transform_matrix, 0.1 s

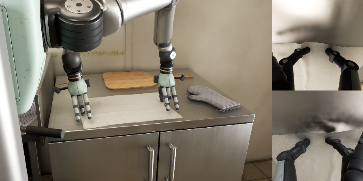R 482 -620 17, 2 0 -100, -100 -5 -2, 35, tips 0 -27 145, 23 101 131, 0 26 146, -23 102 129. L 458 -234 18, 3 -13 -99, 100 6 2, 35, tips 0 28 145, 23 -102 129, 0 -25 145, -23 -102 129. Camera -601 -224 521, 91 -21 -37, -22 -97 2
right matrix: 0.052 -0.999 0.018 0.482 -0.999 -0.052 -0.005 -0.620 0.006 -0.018 -1.000 0.017; gripper: 0.035; thumb: 0.000 -0.027 0.145; index: 0.023 0.101 0.131; middle: 0.000 0.026 0.146; ring: -0.023 0.102 0.129
left matrix: -0.055 0.998 0.029 0.458 0.990 0.058 -0.129 -0.234 -0.130 0.021 -0.991 0.018; gripper: 0.035; thumb: 0.000 0.028 0.145; index: 0.023 -0.102 0.129; middle: 0.000 -0.025 0.145; ring: -0.023 -0.102 0.129

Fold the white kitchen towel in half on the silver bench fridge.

right matrix: 0.053 -0.998 0.015 0.481 -0.999 -0.053 -0.001 -0.620 0.002 -0.015 -1.000 0.011; gripper: 0.036; index: 0.023 0.103 0.129; middle: 0.000 0.026 0.147; ring: -0.023 0.103 0.129
left matrix: -0.053 0.998 0.035 0.459 0.991 0.057 -0.121 -0.233 -0.123 0.028 -0.992 0.013; gripper: 0.036; thumb: 0.000 0.027 0.145; middle: 0.000 -0.026 0.147
